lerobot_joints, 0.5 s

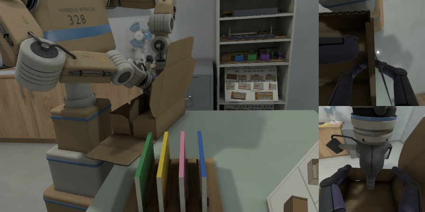R joints 50 29 -83 98 -23 0 139, 346 52 904, 8 90 -44, 100 -10 -1, 100, tips 0 -58 146, 0 58 147. L joints 86 -1 -115 85 -65 -2 80, 346 72 827, -1 0 -100, 11 99 0, 2, tips 0 11 143, 0 -8 143. Torso joints 541. Base. Camera 683 -842 1169, -35 88 -33, 94 34 -7
{"right_j1.pos": 49.9, "right_j2.pos": 28.6, "right_j3.pos": -82.6, "right_j4.pos": 97.9, "right_j5.pos": -23.4, "right_j6.pos": -0.3, "right_j7.pos": 138.8, "right_grip.pos": 79, "right_thumb_x.pos": 0.0, "right_thumb_y.pos": -58.4, "right_thumb_z.pos": 146.1, "right_index_x.pos": 0.0, "right_index_y.pos": 58.0, "right_index_z.pos": 146.6, "left_j1.pos": 86.2, "left_j2.pos": -0.8, "left_j3.pos": -115.1, "left_j4.pos": 85.1, "left_j5.pos": -64.7, "left_j6.pos": -2.3, "left_j7.pos": 80.3, "left_grip.pos": 2, "left_thumb_x.pos": 0.0, "left_thumb_y.pos": 10.9, "left_thumb_z.pos": 143.0, "left_index_x.pos": 0.0, "left_index_y.pos": -7.9, "left_index_z.pos": 142.7, "t1.pos": 541.1, "forward.pos": 0.0, "left.pos": 0.0, "turn_left.pos": 0.0}

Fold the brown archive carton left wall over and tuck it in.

{"right_j1.pos": 49.7, "right_j2.pos": 27.3, "right_j3.pos": -82.6, "right_j4.pos": 97.1, "right_j5.pos": -23.2, "right_j6.pos": -1.1, "right_j7.pos": 138.6, "right_grip.pos": 79, "right_thumb_x.pos": 0.0, "right_thumb_y.pos": -58.6, "right_thumb_z.pos": 146.1, "right_index_x.pos": 0.0, "right_index_y.pos": 58.4, "right_index_z.pos": 146.6, "left_j1.pos": 85.8, "left_j2.pos": -0.9, "left_j3.pos": -115.3, "left_j4.pos": 84.6, "left_j5.pos": -64.3, "left_j6.pos": -2.4, "left_j7.pos": 79.9, "left_grip.pos": 0, "left_thumb_x.pos": 0.0, "left_thumb_y.pos": -16.3, "left_thumb_z.pos": 127.3, "left_index_x.pos": 0.0, "left_index_y.pos": 27.4, "left_index_z.pos": 118.8, "t1.pos": 540.9, "forward.pos": 0.1, "left.pos": 0.1, "turn_left.pos": 0.0}
